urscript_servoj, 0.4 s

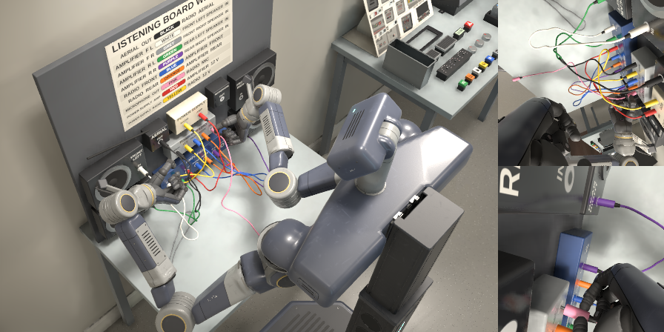R joints -45 70 78 83 -35 -91 84, 618 -64 225, 50 79 -35, 0 -40 -92, 0, tips 18 37 106, 18 59 108, 6 43 67, -10 40 60, -21 40 55. L joints 57 61 -41 90 111 -101 140, 477 190 412, 22 -97 13, 10 15 98, 12, tips 18 -28 106, 17 -67 108, 6 -44 74, -10 -40 66, -21 -39 59. Torso joints 571. Base. Camera -272 718 1571, 42 -45 -79, -71 -70 2
servoj([-0.7925, 1.2254, 1.3584, 1.4492, -0.6170, -1.5852, 1.4631]) # right
rq_move(255) # right
set_thumb([0.018, 0.037, 0.106]) # right
set_index([0.018, 0.059, 0.108]) # right
set_middle([0.006, 0.043, 0.067]) # right
set_ring([-0.010, 0.040, 0.060]) # right
set_little([-0.021, 0.040, 0.055]) # right
servoj([0.9958, 1.0721, -0.7192, 1.5626, 1.9286, -1.7650, 2.4348]) # left
rq_move(223) # left
set_thumb([0.018, -0.028, 0.106]) # left
set_index([0.017, -0.067, 0.108]) # left
set_middle([0.006, -0.044, 0.074]) # left
set_ring([-0.010, -0.040, 0.066]) # left
set_little([-0.021, -0.039, 0.059]) # left
set_torso([0.571])
set_base([0.000, 0.000, 0.0000])

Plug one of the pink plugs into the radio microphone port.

servoj([-0.7832, 1.2291, 1.3543, 1.4332, -0.6188, -1.5800, 1.4668]) # right
set_thumb([0.019, 0.052, 0.097]) # right
set_index([0.022, 0.043, 0.098]) # right
set_middle([0.006, 0.043, 0.063]) # right
set_ring([-0.010, 0.041, 0.058]) # right
set_little([-0.021, 0.041, 0.052]) # right
servoj([0.9953, 1.0724, -0.7196, 1.5611, 1.9283, -1.7652, 2.4344]) # left
rq_move(222) # left
set_thumb([0.017, -0.028, 0.107]) # left
set_middle([0.006, -0.043, 0.074]) # left
set_base([0.000, 0.000, 0.0001])
